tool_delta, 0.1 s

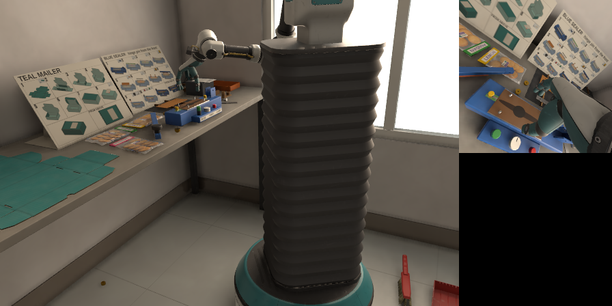R -193 362 1633, 0 100 -2, -86 1 52, 79, tips 15 0 124, 24 94 126, 6 94 125, -10 40 66, -21 39 59. Base. Camera 1277, -2 38 92, 100 5 0

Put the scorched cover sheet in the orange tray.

R500499505500500500499t500500500i499500500m500500500r500500500l500500500 B500500500
